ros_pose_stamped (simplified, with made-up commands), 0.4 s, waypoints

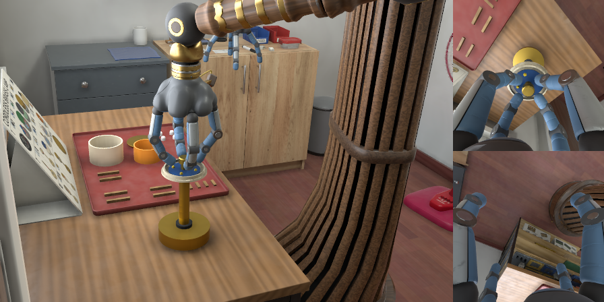R 297 -499 160, 0 0 -100, 0 100 0, 195, tips 0 -110 179, 109 0 179, 0 109 179, -109 0 179. L 505 518 208, 0 0 -100, -97 -22 -1, 40, tips 0 30 179, 30 0 179, 0 -29 179, -30 0 178. Base. Camera 521 1506 681, -10 -90 -42, -100 9 4
right_pose: {position: {x: 0.2972, y: -0.4986, z: 0.1603}, orientation: {x: 0.000, y: -1.000, z: 0.000, w: 0.001}}
right_gripper: {position: 0.1954}
right_thumb: {thumb_x: 0.0000, thumb_y: -0.1096, thumb_z: 0.1789}
right_index: {index_x: 0.1094, index_y: -0.0001, index_z: 0.1790}
right_middle: {middle_x: 0.0000, middle_y: 0.1094, middle_z: 0.1790}
right_ring: {ring_x: -0.1094, ring_y: -0.0001, ring_z: 0.1790}
left_pose: {position: {x: 0.5048, y: 0.5176, z: 0.2077}, orientation: {x: -0.782, y: 0.624, z: -0.001, w: 0.003}}
left_gripper: {position: 0.0399}
left_thumb: {thumb_x: 0.0000, thumb_y: 0.0301, thumb_z: 0.1786}
left_index: {index_x: 0.0298, index_y: 0.0003, index_z: 0.1786}
left_middle: {middle_x: 0.0003, middle_y: -0.0294, middle_z: 0.1790}
left_ring: {ring_x: -0.0298, ring_y: 0.0005, ring_z: 0.1783}
base: {forward: 0.0000, left: 0.0000, turn_left: 0.000}

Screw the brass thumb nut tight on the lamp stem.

right_pose: {position: {x: 0.2971, y: -0.4986, z: 0.1603}, orientation: {x: 0.000, y: -1.000, z: -0.001, w: 0.001}}
right_index: {index_x: 0.1093, index_y: -0.0001, index_z: 0.1790}
right_middle: {middle_x: 0.0000, middle_y: 0.1093, middle_z: 0.1790}
right_ring: {ring_x: -0.1093, ring_y: -0.0001, ring_z: 0.1790}
left_pose: {position: {x: 0.5050, y: 0.5177, z: 0.2076}, orientation: {x: -0.957, y: 0.290, z: 0.001, w: -0.001}}
left_gripper: {position: 0.0400}
left_thumb: {thumb_x: 0.0000, thumb_y: 0.0310, thumb_z: 0.1786}
left_index: {index_x: 0.0299, index_y: 0.0003, index_z: 0.1786}
left_middle: {middle_x: 0.0003, middle_y: -0.0293, middle_z: 0.1791}
left_ring: {ring_x: -0.0299, ring_y: 0.0005, ring_z: 0.1783}
base: {forward: 0.0001, left: 0.0000, turn_left: 0.000}
